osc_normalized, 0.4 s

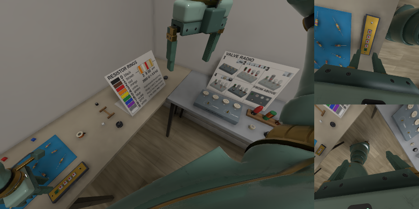R 341 -230 462, 0 0 -100, 0 -100 0, 110. L 312 344 111, 0 0 -100, -87 -49 0, 34. Base. Camera 123 -32 609, 58 -26 -77, -41 -91 0

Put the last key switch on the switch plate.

[0.000, 0.000, 0.000, 0.000, 0.000, 0.000, -1.00, 0.000, 0.000, 0.000, 0.000, 0.000, 0.000, 0.38, -0.014, 0.044, -0.010]
